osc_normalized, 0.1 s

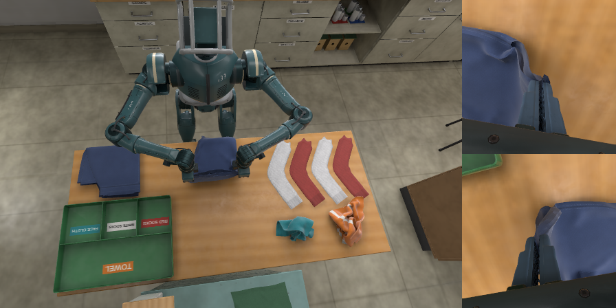R 464 -117 182, -1 0 -100, -100 0 1, 4. L 465 124 174, 0 0 -100, 100 -1 0, 3. Base. Camera 836 -60 1323, -37 12 -92, 12 99 8

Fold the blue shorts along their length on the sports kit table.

[0.000, 0.000, 0.000, 0.000, 0.000, 0.000, 1.00, 0.000, 0.000, 0.000, 0.000, 0.000, 0.000, 0.90, -0.056, 0.000, -0.002]
